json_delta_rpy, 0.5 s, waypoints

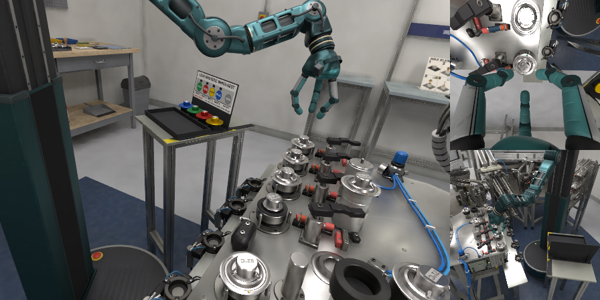R 639 -11 141, 0 0 -100, -51 86 0, 45, tips 0 -32 152, 26 15 152, -27 15 152. Base. Camera 313 -699 338, 13 89 -43, 99 -9 10

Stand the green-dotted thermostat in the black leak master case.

{"arm": {"position": {"x": 4.7, "y": 7.1, "z": -81.9}, "rotation": {"roll": 0.0, "pitch": 0.1, "yaw": 1.0}, "thumb": {"thumb_x": 0.0, "thumb_y": 0.2, "thumb_z": -0.7}, "index": {"index_x": 0.5, "index_y": -0.2, "index_z": 0.1}, "middle": {"middle_x": -0.5, "middle_y": -0.2, "middle_z": 0.1}}}
